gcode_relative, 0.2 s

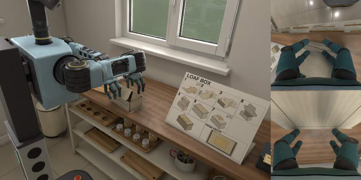R 557 -2 91, 7 0 -100, -2 100 0, 81, tips 19 -49 131, 19 49 131, -19 49 131, -19 -48 132. L 394 0 95, 7 -41 -91, 0 91 -41, 34, tips 18 25 131, 19 -25 131, -19 -25 131, -19 25 131. Base. Camera -220 -857 718, 59 65 -48, 75 -66 2

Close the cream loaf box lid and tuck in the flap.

T1 G91 G1 X0.0 Y0.0 Z0.0 A0.0 B0.0 C0.0 S77.9
T2 G91 G1 X1.4 Y0.5 Z0.2 A0.0 B0.0 C0.0 S34.0
